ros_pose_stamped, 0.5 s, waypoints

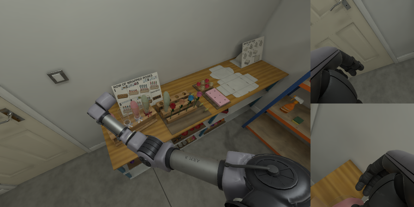R 724 -162 303, -3 -1 -100, 100 -8 -3, 23, tips 15 28 124, 22 66 125, 5 66 125, -11 40 65, -27 37 59. L 476 359 253, 0 0 -100, -100 0 0, 96, tips 15 12 123, 26 -105 124, 5 -106 125, -16 -106 122, -40 -102 103. Base. Head -48 52. Camera 210 -56 944, 41 -46 -79, -74 -67 0
right_pose: {position: {x: 0.7243, y: -0.1618, z: 0.3033}, orientation: {x: -0.735, y: -0.678, z: 0.012, w: 0.008}}
right_gripper: {position: 0.0230}
right_thumb: {thumb_x: 0.0150, thumb_y: 0.0281, thumb_z: 0.1241}
right_index: {index_x: 0.0222, index_y: 0.0663, index_z: 0.1254}
right_middle: {middle_x: 0.0050, middle_y: 0.0659, middle_z: 0.1253}
right_ring: {ring_x: -0.0113, ring_y: 0.0402, ring_z: 0.0655}
right_little: {little_x: -0.0270, little_y: 0.0374, little_z: 0.0593}
left_pose: {position: {x: 0.4756, y: 0.3588, z: 0.2531}, orientation: {x: 0.707, y: -0.707, z: 0.000, w: 0.000}}
left_gripper: {position: 0.0960}
left_thumb: {thumb_x: 0.0150, thumb_y: 0.0120, thumb_z: 0.1231}
left_index: {index_x: 0.0259, index_y: -0.1054, index_z: 0.1244}
left_middle: {middle_x: 0.0050, middle_y: -0.1062, middle_z: 0.1253}
left_ring: {ring_x: -0.0161, ring_y: -0.1063, ring_z: 0.1217}
left_little: {little_x: -0.0397, little_y: -0.1020, little_z: 0.1032}
base: {forward: 0.0000, left: 0.0000, turn_left: 0.000}
head: {pan: -0.839, tilt: 0.908}

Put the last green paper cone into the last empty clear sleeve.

right_pose: {position: {x: 0.7202, y: -0.1709, z: 0.3418}, orientation: {x: -0.735, y: -0.678, z: 0.012, w: 0.008}}
right_gripper: {position: 0.0231}
right_thumb: {thumb_x: 0.0152, thumb_y: 0.0282, thumb_z: 0.1241}
right_index: {index_x: 0.0223, index_y: 0.0664, index_z: 0.1254}
right_middle: {middle_x: 0.0050, middle_y: 0.0653, middle_z: 0.1253}
right_ring: {ring_x: -0.0115, ring_y: 0.0403, ring_z: 0.0651}
right_little: {little_x: -0.0273, little_y: 0.0374, little_z: 0.0589}
left_pose: {position: {x: 0.4757, y: 0.3588, z: 0.2532}, orientation: {x: 0.707, y: -0.707, z: 0.000, w: 0.000}}
base: {forward: 0.0000, left: -0.0001, turn_left: 0.000}
